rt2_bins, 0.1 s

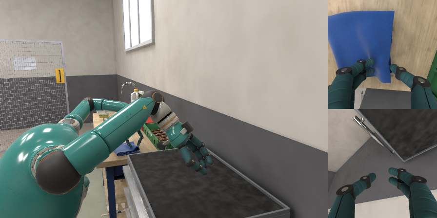R 495 -485 1176, 55 -32 -77, 60 79 9, 27, tips 0 -23 145, 12 22 146, -12 22 146. L 443 411 949, -2 1 -100, 100 3 -2, 34, tips 0 26 145, 12 -25 146, -12 -25 147. Camera 203 -1064 1469, 28 94 -19, 96 -29 -2

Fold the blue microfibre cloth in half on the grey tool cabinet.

0 128 128 128 128 128 128 199 128 128 128 128 128 128 128 128 128 129 127 129 128 128 116 171 128 128 128 128 128 128 128 128 128
